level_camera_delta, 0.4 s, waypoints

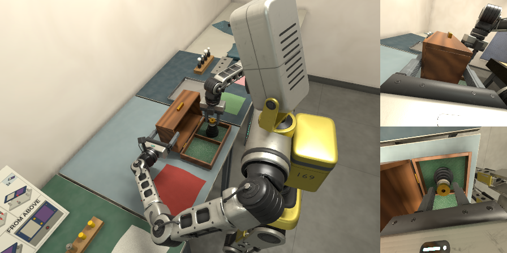R 58 803 784, -1 100 0, 94 0 -33, 45. L -150 755 676, 45 0 89, 89 -8 -45, 91. Base. Camera 910, -5 73 68, 100 6 0

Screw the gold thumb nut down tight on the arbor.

R500500500500500500497 L502501500500501500497 B500500500
